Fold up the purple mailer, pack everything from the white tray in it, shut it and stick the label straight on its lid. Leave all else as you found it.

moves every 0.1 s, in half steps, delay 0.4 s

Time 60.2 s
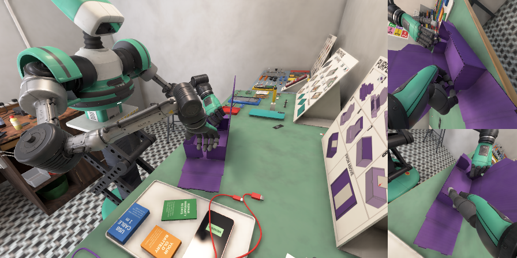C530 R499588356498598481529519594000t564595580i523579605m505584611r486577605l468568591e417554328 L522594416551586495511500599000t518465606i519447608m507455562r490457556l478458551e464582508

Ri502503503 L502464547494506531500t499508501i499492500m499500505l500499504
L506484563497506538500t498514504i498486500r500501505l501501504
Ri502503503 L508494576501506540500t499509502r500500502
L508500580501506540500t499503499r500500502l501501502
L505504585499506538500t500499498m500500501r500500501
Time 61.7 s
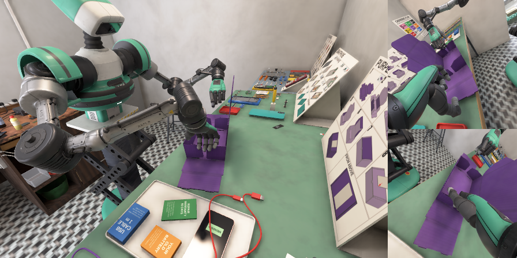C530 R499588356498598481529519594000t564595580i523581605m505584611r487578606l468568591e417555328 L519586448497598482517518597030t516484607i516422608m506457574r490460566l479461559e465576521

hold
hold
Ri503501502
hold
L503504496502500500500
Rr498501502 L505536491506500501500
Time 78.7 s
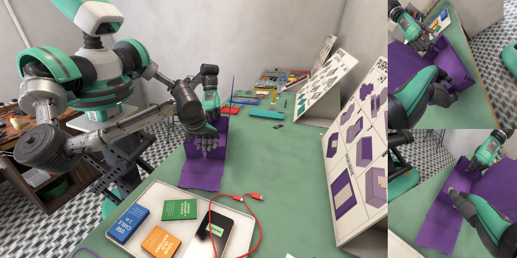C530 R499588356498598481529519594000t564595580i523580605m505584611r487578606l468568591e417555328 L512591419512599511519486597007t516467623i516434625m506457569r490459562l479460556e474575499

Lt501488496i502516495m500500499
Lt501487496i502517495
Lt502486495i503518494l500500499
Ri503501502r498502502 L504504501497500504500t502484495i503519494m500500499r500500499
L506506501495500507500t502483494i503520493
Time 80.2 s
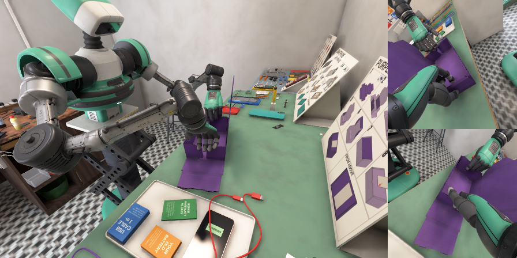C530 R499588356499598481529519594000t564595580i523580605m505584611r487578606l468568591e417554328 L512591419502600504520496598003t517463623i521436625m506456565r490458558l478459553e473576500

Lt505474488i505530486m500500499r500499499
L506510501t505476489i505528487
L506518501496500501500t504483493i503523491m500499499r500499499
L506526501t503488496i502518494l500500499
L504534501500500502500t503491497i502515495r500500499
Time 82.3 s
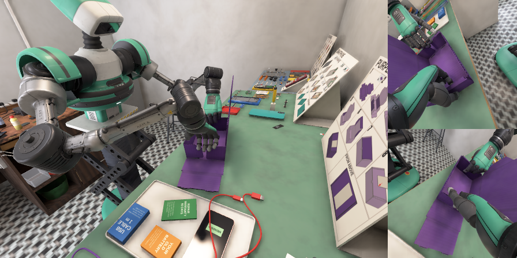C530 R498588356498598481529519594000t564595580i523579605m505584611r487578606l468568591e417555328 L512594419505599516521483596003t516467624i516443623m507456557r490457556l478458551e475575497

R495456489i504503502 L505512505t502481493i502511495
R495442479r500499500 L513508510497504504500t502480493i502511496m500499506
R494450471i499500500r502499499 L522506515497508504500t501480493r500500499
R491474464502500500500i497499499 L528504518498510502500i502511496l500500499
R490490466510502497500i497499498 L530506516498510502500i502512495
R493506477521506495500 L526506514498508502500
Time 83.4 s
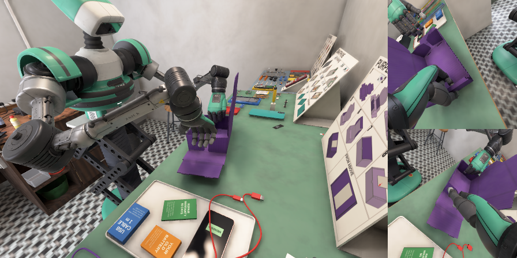C530 R495578348497599484530516594000t564595580i524581605m505584611r487578606l468568591e415551325 L517594422505599515528484595000t517465624i517445623m507454561r490457556l478458551e477572497

R497512494521506495500 L513514510
L507520505500502500500
L503524504
L503528504
R504504501500500500500 L505528505
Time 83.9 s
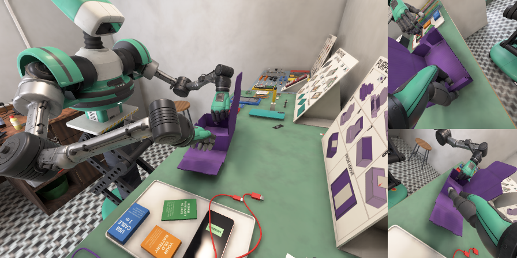C530 R494582347505599513536486592000t564595580i524581605m505584611r487578606l468568591e406557324 L521594424506599515533484593000t517465624i517445623m507454561r490457556l478458551e479571497

hold
hold
hold
hold
hold
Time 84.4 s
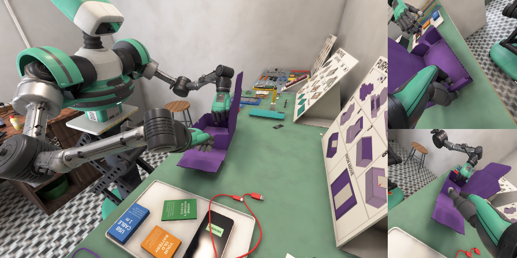C530 R494582347506598517537482591000t564595580i524581605m505584611r487578606l468568591e405558324 L522595424506599515534484593000t517465624i517446622m507454562r490457556l478458551e478571497

R506502501
hold
R506502503
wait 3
Rt502498501i499500502m500499500
Rt512479513i498505511m500491497r500495498l501499500
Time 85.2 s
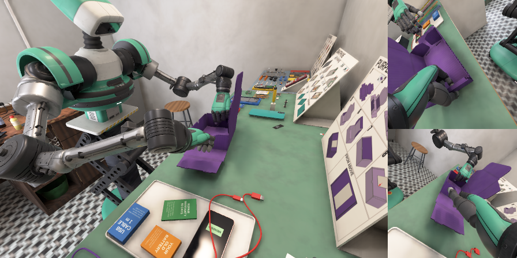C530 R494582347507598517537482591000t564595580i524581605m505584611r487578606l468568591e406558324 L522595424506599515534484593000t517465624i517447622m507454562r490457556l478458551e478571497

Rt507448532i495515518m500474488r501482494l502493497
Rt479422541i494523514m500466474r502468480l506479487
Rt443417528i494517505m501473472r503470468l508474477
Rt451445512i497506501r502483472l512482475
Rt473473499i498501500m501496492l507494485
Rt492489497m500498494r500499494l502498493
Rt493495498i500499500r500499496l501500496
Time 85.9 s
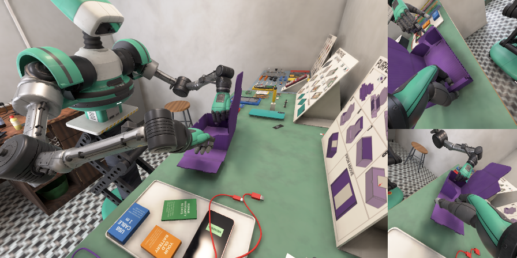C530 R494582347507598517537482591018t570545613i519599623m505558597r488558597l467556586e406558324 L522595424506599515534484593000t517465624i517447622m507454562r490457556l478458551e478571497

Rt494498499m500499497 L505522507496498503500t502471487i503518491
L505516509489496507500t503467485i504522489
Rr500500499 L505512511481494510500t503467484
L505508511479494509500i504522489
Rt500511501i500496500 L503504508481496508500t501482494i502512495
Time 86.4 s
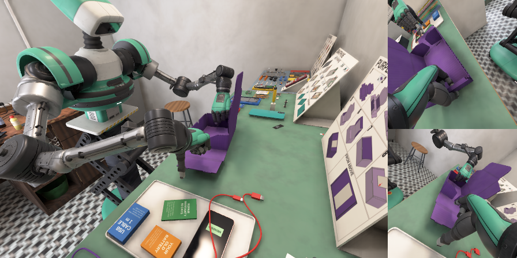C530 R494582347507598517537482591071t519489623i515604624m506544575r490541568l479539561e406558324 L522595424506599515534484593000t517465624i517447622m507454562r490457556l478458551e478571497

Rt500515501i500490500 L501500506t501500500i501500500
Rt500514498i500491500 L501496504494498503500t501501500i501499500
Rt500511492i500494498 L502490502t500501500i500498500m500500499
Rt500513483i500493489 L502486500494500501500t500500499i500498500m500500499
R500500500t500510486i500488482 L500482500t500500499i500497500
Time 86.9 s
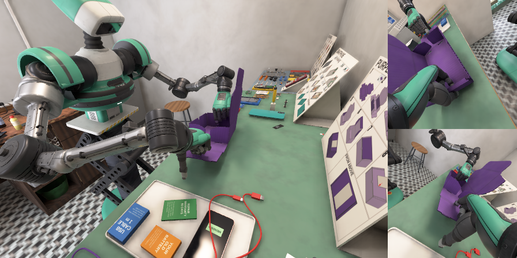C530 R495582347507598517537482591066t516491624i515599626m506544574r490540566l479539559e406558324 L522594425501600501531498595000t516465624i517447622m507454563r490457556l478458551e476573500

Rt500504492i501491485 L500464500494500499500t498498500i497494504m499503512r500503510l501503509
Rt500501497i501497492 L501430496494498497500t498498500i497494504
Rt500502499i500500501 L498422488489494489500i498498502
Rt500505499i500497500m500500498r500500498l500500498 L491448477483490480500i501505500m500500502
Rt499500500i500500499m500499500r501500500l500499500 L486480472479488475500i501506500
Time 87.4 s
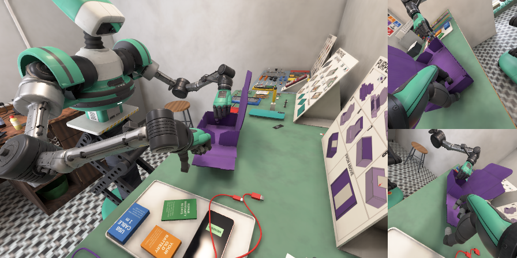C530 R495582347506598517537482591033t516515609i515581615m506544574r490540566l479539559e406558324 L522592426499600498531502595008t517471624i518444622m507453563r490457556l478458551e476573501

R500502500t500498500m500500501r500500501l500500501 L484494468475486473500i501506500
R506512501500498500500m500500501r500500501 L485510464477488473500i500506500e456544512
R514530502500496500500t500499500 L486534456479488475500t501493499i501507498
R522542503500494500500 L490554456486492482500t502478493i504519491m500500498r500499498l500499498
R524542501 L495564465493496491500t500496500i500501500m500499500r500500501l500499500
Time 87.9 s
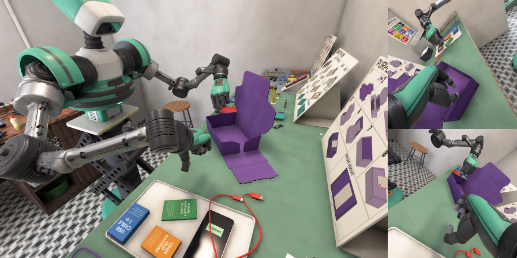C530 R495583347506598517537482591027t516518607i516576608m506544573r490540565l479539558e406558324 L521579421512599487526509596005t515470624i516443626m506457574r490460566l479461559e475574502

R518530502498496500500 L497564479t499499501m500500501r500500501l500500501
L497558492t500498501
L498552500t500496500
L498552502t500495500
L500540502t500493498i501508498m500500499l500500499
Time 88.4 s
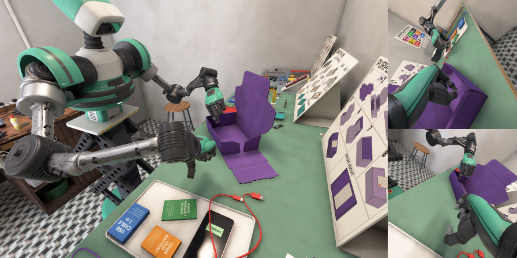C530 R498590347506598517535482592030t516516607i516578607m506544574r490540566l479539560e410560326 L519588411530592476520519596000t515463623i517452624m506456573r490460565l479461558e465583503

L500538502t504481492i504522490m500500497r500500497l500500498
Lt507470484i507534481l501500497
Lt508468483i507535479m500500497r500500497
Li507534479m500500497r500500497l501499497
Lm500500497r500500497
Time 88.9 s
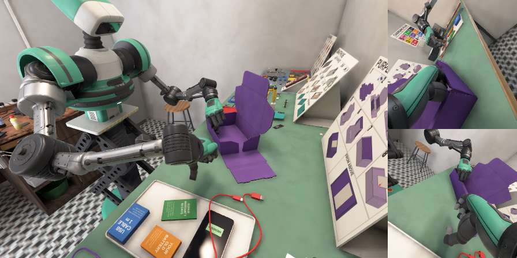C530 R499591348506598516534483593030t516516607i516578607m506544574r490540566l479539560e411560327 L519597410531592475520520596000t512458624i516448626m506457574r490460566l478461560e462585504

Lt508499501i501507497m500500497r500500497l500500498
Lt508501502m500500497r500499498l500499498
R502498498 Lt508498500i502508496m500500498l500499499
Lt509491497i503514494r500499500
Lt511474485i506532480m500500498r499499499
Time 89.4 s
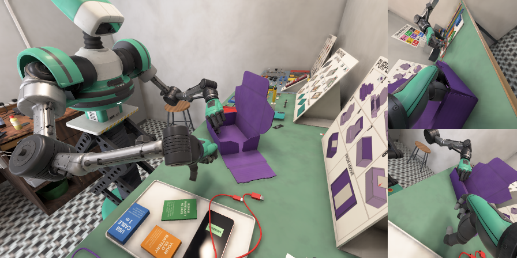C530 R499591347506598516534483593030t516516607i516578607m506544574r490540566l479539560e411560327 L519597409530591473520522595000t508447619i518455624m506456570r490460561l479460555e461586504

Lm500500497r499499498l500500499
Lt507510504i499495501m500501501r500500501l500501501
Lt507508504i500499500m500502504r500501503l500501503
Lt508501502i501505498r500501504
R505498505500504500500t500502499i500497500 L499530504t511474486i507531481m500500499r500499499l501500499
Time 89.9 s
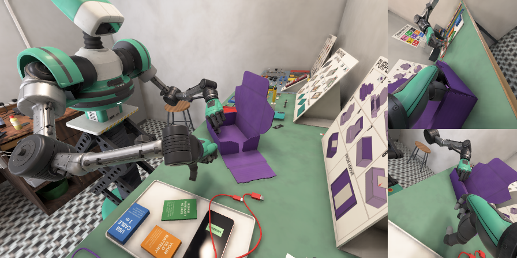C530 R499591347506598516534483593030t516516607i516578607m506544574r490540566l479539560e411560327 L519597409531591473520522595000t508449620i517454624m506455567r490459559l479459554e461586504

R515482522496522499500t500505499i500495500e485496490 L501514504i507531480m500500497r500500497l501499498
R526466544492544501500t501505500e476494485 L501494504t507509504i499497501r500499498
R530458561490556499500t501504500i501495500 L503480504t507512505i499491503m500501501r500500502l500500501
R529462566490560499500 L502470500m500501504r500500504l500501503
R531472567490560497500t500502500 L502474500m500501505r500501504l500501504
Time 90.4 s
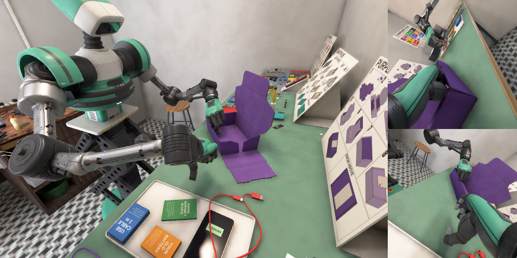C530 R499591348506598516534483592029t516517607i516577607m506544574r490540566l479539560e411560327 L519597409530591473520522595000t508448620i518454624m506456569r490459561l478460556e461586504

R533484569490560497500 Lt508506503i499494502r500501503
R535494573490560497500t500500501 L500496500t508504503i499495502m500500502
R536496575490560497500t500500499i500497500m500500499r500500499l500500499 Lt508505503i499494502r500500501l500500501
R538496578490560497500t500501500i499500501m501500500r499500500l501500500 Lt507507503i498492503m500500501r500500501
R535496573491558495500m500500501r499500500 Lr500500501
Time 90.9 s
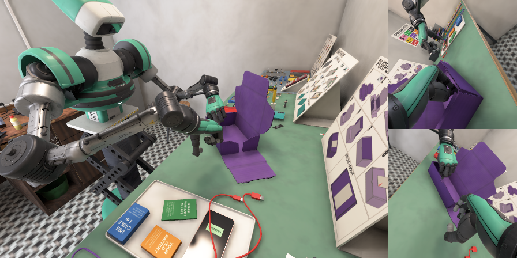C530 R506583361511599504571489570020t517522606i517570607m506544574r490540566l479539560e407559325 L520593410530592475520519596000t508451621i518457623m506456571r490459563l478460557e464584503

R522498549494538497500i500501500m500500501r500500501 Lm500500501l501500501
R509500521496516497500r501500500 Lr500500501
Lt512471484i506526482m500500498r500500498l500500499
Lm500500497r500500497l500500497
R498500500500500500500 Lt511474485i505522485m500500497
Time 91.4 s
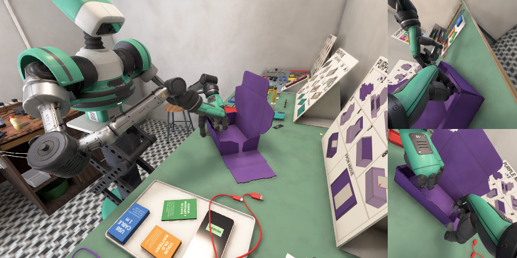C530 R515581378512599491596491527018t517524606i517570608m507543574r490540566l479539560e419561332 L520592410530592475520519596000t507452621i518457623m506457573r490460565l478461559e464584503

Lt510478488i504516489m500500497r500500497l501499497
Lt510479488r500500497
L498498502m500500497r500500497l501499498
Lt507508505i498488506r500499498l500500498
L498498502t507507504i498490505r499499500l500501500
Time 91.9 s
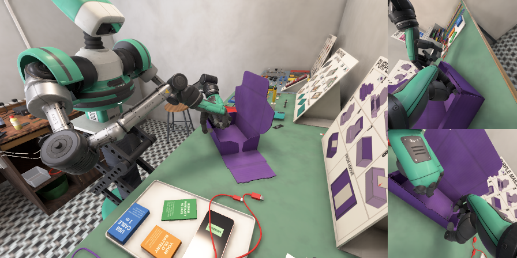C530 R516581381512599488598490520018t517524607i517570608m506543575r491540566l479539560e421562334 L520592410530592475520519596000t509445619i520466618m506455572r490460563l479461557e464584503

Lt507511505i498487505m501502500r499499502l500501502
Lm500502502r500500504l500501504
Lm500501503r500500504
Lm500501503r500500503l500500503
Lm500500503r500500502
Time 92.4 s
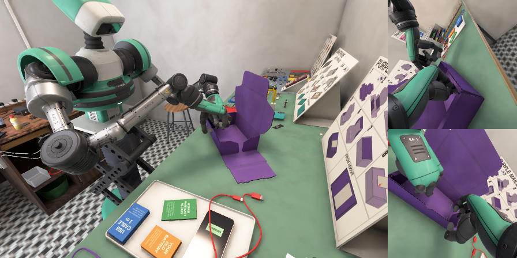C530 R516581381512599488598490520018t517524607i517570608m506543575r491540566l479539560e421562334 L519592410530592475520519596000t508449621i519460622m506455569r490459560l479460554e464584503

hold
hold
hold
Lr500500501
hold
hold
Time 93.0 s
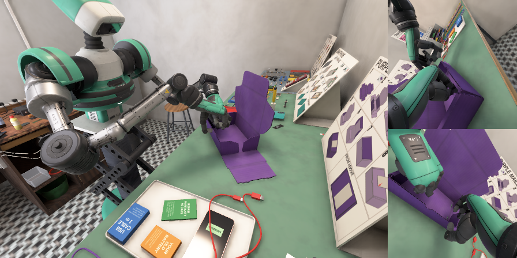C530 R516581381512599488598491520018t517524607i517570608m506543575r491540566l479539560e421562334 L519592410530592475520519596000t507452622i518458622m506456574r490459566l478461559e464584503

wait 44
R500518500
R500538500
R502552498
R504546499
R502530500
hold
hold
Rt500503500i500497500
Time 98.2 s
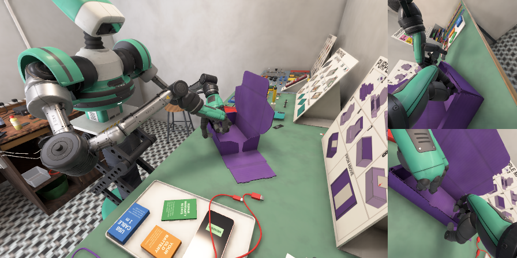C530 R516587381512599489598491520018t517524607i517570608m506543575r491540566l479539560e419564335 L519592410530592475520519596000t507452622i518458623m506456574r490459566l478461559e464584503

Rt501505500i501495500
Ri501495500
Ri501495500
Ri500495500
Rt500502500i500495500
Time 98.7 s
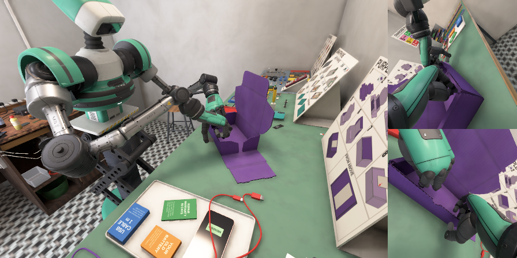C530 R517591381512599488598491520016t517526607i517568608m506544575r491540566l479539560e419566335 L519592410530592475520519596000t507452622i518458623m506456574r490459566l478461559e464584503

Rt500503500i500495500
Rt500504500i501495500
Rt500504500i501495500
Rt500503500i501495500
Rt500503500i500495500
